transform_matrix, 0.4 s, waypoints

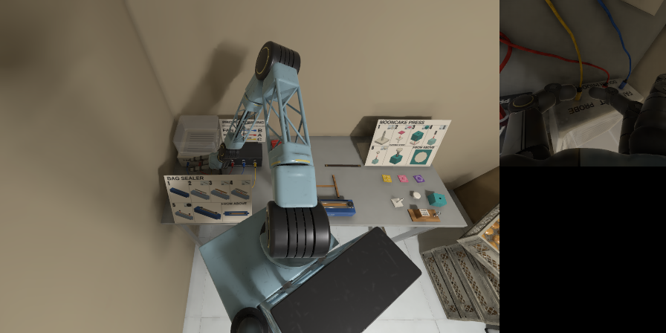R 677 22 62, 41 30 -86, 31 84 45, 19, tips 0 -23 158, 30 124 157, 0 20 160, -30 125 157. Base. Head -32 57. Camera 0 167 1091, 46 -28 -84, -52 -85 0
matrix: -0.855 0.313 0.413 0.677 0.454 0.837 0.305 0.022 -0.251 0.448 -0.858 0.062; gripper: 0.019; thumb: 0.000 -0.023 0.158; index: 0.030 0.124 0.157; middle: 0.000 0.020 0.160; ring: -0.030 0.125 0.157
base: 0.000 0.000 0.000
head: -0.551 1.000

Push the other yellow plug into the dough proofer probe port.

matrix: -0.976 0.219 0.013 0.622 0.218 0.956 0.198 -0.011 0.031 0.196 -0.980 0.196; thumb: 0.000 -0.022 0.158; index: 0.030 0.125 0.157
